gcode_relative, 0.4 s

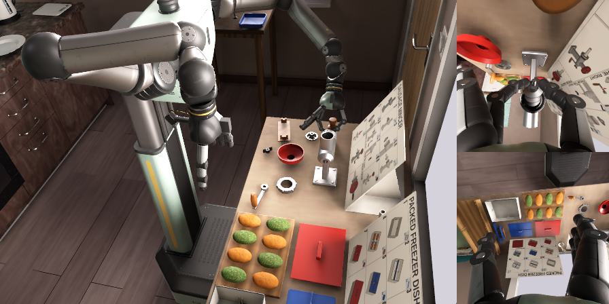R 310 -453 475, 0 0 -100, 0 100 0, 126, tips 0 -75 145, 23 74 147, 0 74 147, -23 74 147. L 538 112 123, 0 -70 -71, 100 0 0, 14, tips 0 19 144, 23 -98 133, 0 -13 145, -23 -100 131. Base. Camera 619 -1113 1154, -28 69 -67, 96 27 -11

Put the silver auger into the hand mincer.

T2 G91 G1 X0.0 Y0.3 Z0.1 A0.0 B0.1 C-0.5 S13.6
T2 M100 (thumb) 0.0 -5.6 -0.4
T2 M100 (index) 0.0 0.8 1.0
T2 M100 (middle) 0.0 5.1 -0.4
